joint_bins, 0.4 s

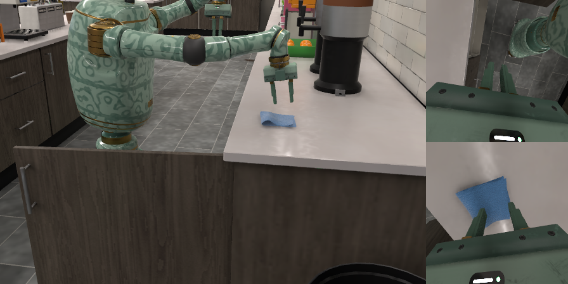R joints 96 13 -79 49 108 -106 -21, 681 -138 946, 17 0 -99, 99 -1 17, 46. L joints 122 69 -82 121 160 -116 7, 387 256 1106, 1 -29 -96, -100 0 -1, 14. Torso joints 269. Camera 659 -1584 1366, -14 91 -38, 99 16 1

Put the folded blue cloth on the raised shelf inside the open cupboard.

131 115 131 94 158 95 125 106 128 128 128 128 128 128 128 33 128
